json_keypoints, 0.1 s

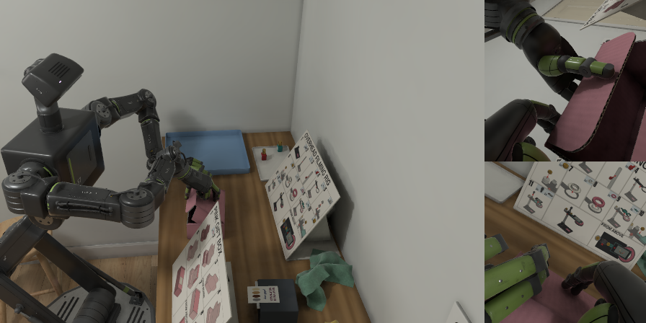R 442 150 116, -6 13 -99, 98 21 -3, 84, tips 15 -3 125, 24 96 126, 6 96 126, -10 40 65, -21 39 59. L 442 239 127, 94 5 -35, -31 57 -76, 61, tips 15 -8 124, 24 -85 125, 6 -85 125, -10 -41 66, -21 -39 60. Base. Camera 781 -1108 1142, -13 82 -56, 99 17 3
{"right": {"points": [449.1, 135.1, 235.1, 391.0, 139.5, 118.0, 492.9, 161.2, 114.7], "thumb": [15.2, -3.0, 125.4], "index": [23.7, 96.0, 126.3], "middle": [6.5, 96.5, 125.5], "ring": [-9.8, 40.1, 64.9], "little": [-21.4, 39.2, 58.8]}, "left": {"points": [329.5, 232.9, 168.2, 429.2, 262.5, 95.9, 454.6, 215.9, 157.6], "thumb": [15.1, -8.3, 124.4], "index": [24.1, -84.7, 125.2], "middle": [6.5, -84.7, 124.8], "ring": [-9.6, -40.6, 65.8], "little": [-21.5, -38.9, 59.8]}, "base": [0.0, 0.0, 0.000]}

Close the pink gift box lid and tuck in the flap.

{"right": {"points": [441.3, 134.5, 228.9, 398.9, 141.7, 107.2, 491.9, 161.5, 113.2], "thumb": [15.2, 4.9, 125.7], "index": [23.7, 94.1, 125.7], "middle": [6.5, 94.5, 125.5], "ring": [-9.9, 40.1, 63.4], "little": [-21.4, 39.2, 58.0]}, "left": {"points": [326.0, 252.4, 189.1, 425.5, 281.5, 116.3, 451.2, 236.3, 178.8], "thumb": [15.7, -7.9, 124.4], "middle": [6.4, -84.9, 124.8], "ring": [-9.7, -39.9, 65.7], "little": [-21.4, -38.9, 59.9]}, "base": [0.0, 0.1, 0.000]}
